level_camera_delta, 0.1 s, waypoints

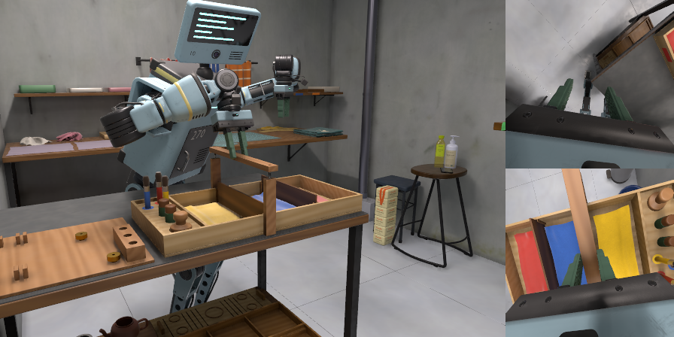R -41 189 1058, 19 93 -32, -86 0 -51, 27. L 130 120 1617, 0 100 0, -41 0 -91, 60. Base. Camera 377, 0 21 98, 100 1 0

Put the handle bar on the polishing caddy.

R499502500500500500473 L501500500 B499500500
